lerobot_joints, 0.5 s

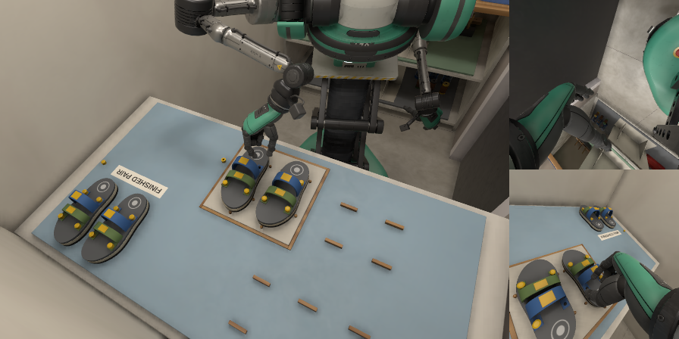R joints 126 51 -115 121 71 -101 144, 488 -238 964, 19 6 -98, 26 -97 -1, 12, tips 15 28 125, 15 66 126, 7 43 74, -10 40 66, -21 39 60. L joints -51 -2 4 134 -19 -101 43, 12 275 653, -77 -19 -61, -25 -78 57, 96, tips 15 12 123, 21 -106 124, 4 -106 125, -13 -107 122, -28 -104 102. Torso joints 212. Base. Camera 968 -100 1596, -55 -19 -81, -18 98 -10
{"right_j1.pos": 126.1, "right_j2.pos": 51.2, "right_j3.pos": -114.7, "right_j4.pos": 120.6, "right_j5.pos": 71.5, "right_j6.pos": -101.2, "right_j7.pos": 143.6, "right_grip.pos": 12, "right_thumb_x.pos": 14.7, "right_thumb_y.pos": 27.6, "right_thumb_z.pos": 124.9, "right_index_x.pos": 14.8, "right_index_y.pos": 65.5, "right_index_z.pos": 125.9, "right_middle_x.pos": 6.6, "right_middle_y.pos": 43.3, "right_middle_z.pos": 74.4, "right_ring_x.pos": -9.5, "right_ring_y.pos": 40.3, "right_ring_z.pos": 65.6, "right_little_x.pos": -21.0, "right_little_y.pos": 39.1, "right_little_z.pos": 59.6, "left_j1.pos": -50.5, "left_j2.pos": -2.3, "left_j3.pos": 4.4, "left_j4.pos": 134.3, "left_j5.pos": -18.5, "left_j6.pos": -101.1, "left_j7.pos": 42.5, "left_grip.pos": 100, "left_thumb_x.pos": 15.1, "left_thumb_y.pos": 12.0, "left_thumb_z.pos": 123.1, "left_index_x.pos": 21.1, "left_index_y.pos": -105.7, "left_index_z.pos": 124.2, "left_middle_x.pos": 4.0, "left_middle_y.pos": -106.2, "left_middle_z.pos": 125.3, "left_ring_x.pos": -12.5, "left_ring_y.pos": -106.9, "left_ring_z.pos": 121.6, "left_little_x.pos": -28.1, "left_little_y.pos": -104.4, "left_little_z.pos": 102.2, "t1.pos": 212.5, "forward.pos": 0.0, "left.pos": 0.0, "turn_left.pos": 0.0}

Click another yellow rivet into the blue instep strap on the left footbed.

{"right_j1.pos": 129.6, "right_j2.pos": 76.6, "right_j3.pos": -117.6, "right_j4.pos": 131.6, "right_j5.pos": 57.1, "right_j6.pos": -88.6, "right_j7.pos": 116.6, "right_grip.pos": 14, "right_thumb_x.pos": 14.8, "right_thumb_y.pos": 26.5, "right_thumb_z.pos": 124.9, "right_index_x.pos": 14.4, "right_index_y.pos": 66.4, "right_index_z.pos": 126.3, "right_middle_x.pos": 6.6, "right_middle_y.pos": 43.2, "right_middle_z.pos": 74.4, "right_ring_x.pos": -9.5, "right_ring_y.pos": 40.3, "right_ring_z.pos": 65.7, "right_little_x.pos": -20.6, "right_little_y.pos": 39.2, "right_little_z.pos": 59.3, "left_j1.pos": -50.5, "left_j2.pos": -2.3, "left_j3.pos": 4.4, "left_j4.pos": 134.3, "left_j5.pos": -18.6, "left_j6.pos": -101.1, "left_j7.pos": 42.6, "left_grip.pos": 100, "left_thumb_x.pos": 15.1, "left_thumb_y.pos": 12.0, "left_thumb_z.pos": 123.1, "left_index_x.pos": 21.1, "left_index_y.pos": -105.7, "left_index_z.pos": 124.2, "left_middle_x.pos": 4.0, "left_middle_y.pos": -106.2, "left_middle_z.pos": 125.3, "left_ring_x.pos": -12.5, "left_ring_y.pos": -106.9, "left_ring_z.pos": 121.5, "left_little_x.pos": -28.1, "left_little_y.pos": -104.4, "left_little_z.pos": 102.2, "t1.pos": 212.4, "forward.pos": -0.1, "left.pos": 0.2, "turn_left.pos": 0.0}
